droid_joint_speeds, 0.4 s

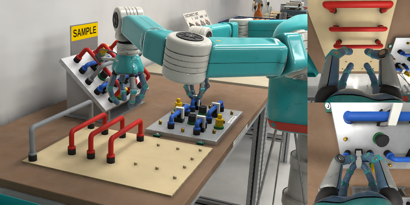R joints 78 39 -70 105 84 -90 35, 420 -100 61, 0 0 -100, 70 71 0, 16, tips 0 -14 122, 15 0 123, 0 15 122, -15 0 122. L joints 69 71 -52 100 -88 99 -1, 468 348 147, 0 0 -100, 71 -70 0, 41, tips 0 27 123, 28 0 123, 0 -28 123, -28 0 123. Torso joints 429. Base. Camera -67 1396 477, 38 -88 -27, -91 -41 3

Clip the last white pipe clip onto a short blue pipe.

[-0.02, -0.01, -0.02, -0.01, -0.03, 0.02, -0.01, 0.99, 0.000, 0.000, 0.000, 0.000, 0.000, 0.000, 0.000, 0.000, 0.000, 0.000, 0.000, 0.000, 0.00, 0.00, 0.00, -0.01, 0.00, 0.00, 0.00, 0.67, 0.000, 0.000, 0.000, 0.000, 0.000, 0.000, 0.000, 0.000, 0.000, 0.000, 0.000, 0.000, 0.000, 0.000, 0.000, 0.000]
